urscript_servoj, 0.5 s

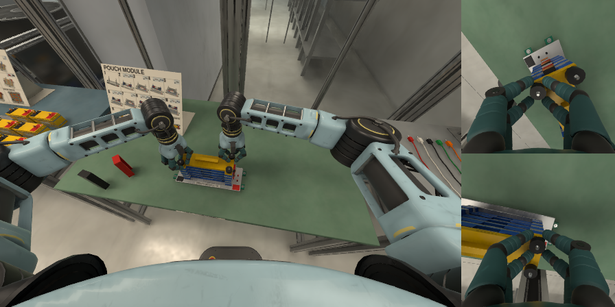R joints 78 16 -86 87 -102 90 -22, 462 -4 137, 0 -1 -100, 6 -100 1, 12, tips 19 -14 131, 19 14 131, -19 14 131, -19 -14 131. L joints 73 52 -81 113 -102 89 23, 432 188 137, 0 0 -100, 81 -59 0, 12, tips 19 14 131, 19 -14 131, -19 -14 131, -19 14 131. Torso joints 782. Base. Head 0 54. Camera 127 1 622, 58 0 -82, 0 -100 0
servoj([1.3592, 0.2720, -1.5055, 1.5230, -1.7756, 1.5742, -0.3887]) # right
rq_move(228) # right
set_thumb([0.019, -0.014, 0.131]) # right
set_index([0.019, 0.014, 0.131]) # right
set_middle([-0.019, 0.014, 0.131]) # right
set_ring([-0.019, -0.014, 0.131]) # right
servoj([1.2667, 0.9128, -1.4160, 1.9675, -1.7718, 1.5597, 0.4081]) # left
rq_move(229) # left
set_thumb([0.019, 0.014, 0.131]) # left
set_index([0.019, -0.014, 0.131]) # left
set_middle([-0.019, -0.014, 0.131]) # left
set_ring([-0.019, 0.014, 0.131]) # left
set_torso([0.782])
set_base([0.000, 0.000, 0.0000])
set_head([0.0016, 0.9499])

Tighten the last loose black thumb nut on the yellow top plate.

servoj([1.4152, 0.2733, -1.5695, 1.5278, -1.7271, 1.5275, -1.7112]) # right
set_thumb([0.018, -0.014, 0.131]) # right
servoj([1.2002, 0.9057, -1.3398, 1.9724, -1.8032, 1.5969, 1.7544]) # left
rq_move(228) # left
set_thumb([0.019, 0.014, 0.130]) # left
set_base([0.000, 0.000, -0.0004])
